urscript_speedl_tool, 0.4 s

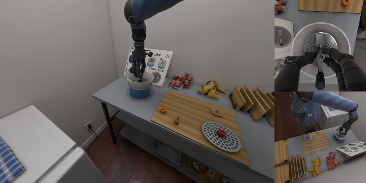R 20 274 590, 4 100 0, -53 2 -85, 8, tips 0 -18 176, 15 14 177, -15 12 177. Base. Head 15 35. Camera 428, 0 58 82, 100 0 0

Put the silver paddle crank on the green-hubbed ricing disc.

speedl(in_tool([0.000, 0.000, 0.011, 0.00, 0.00, 0.00]), a=5)
rq_move(255)
set_thumb([0.000, 0.000, 0.000])
set_index([0.000, 0.000, 0.000])
set_middle([0.000, 0.000, 0.000])
set_base([0.000, 0.000, 0.000])
set_head([0.00, 0.00])
